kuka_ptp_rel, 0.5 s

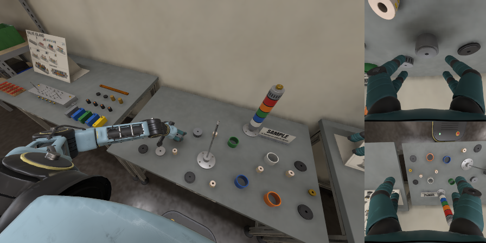R joints -18 122 33 107 122 -92 -59, 415 -324 449, 0 0 -100, 0 100 0, 112, tips 19 -66 131, 19 66 131, -19 66 131, -19 -66 131. L joints 23 56 -56 104 27 -42 -49, 511 238 75, 59 -16 -79, 26 97 0, 75, tips 19 46 131, 19 -46 131, -19 -46 131, -19 46 131. Torso joints 756. Base. Camera 122 31 710, 57 26 -78, 41 -91 0

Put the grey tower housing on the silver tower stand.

L: PTP_REL {A1 -2.00, A2 -4.56, A3 0.07, A4 -7.84, A5 -5.95, A6 7.05, A7 1.36}
L: GRIP(75.6)
